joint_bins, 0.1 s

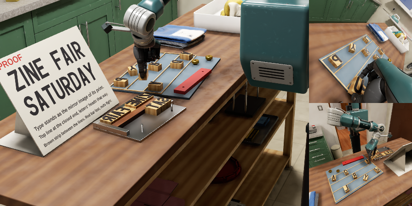R joints 107 21 -114 107 82 -101 151, 496 -71 83, 0 0 -100, 37 -93 0, 23, tips 15 21 124, 15 73 125, 7 45 63, -10 42 56, -22 42 51. Torso joints 665. Base. Camera -291 1236 664, 45 -79 -41, -88 -48 -5

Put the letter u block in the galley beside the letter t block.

130 127 127 137 125 133 123 20 128 128 128 128 128 128 128 128 128 128 128 128 128 128 128 128 128 128 128
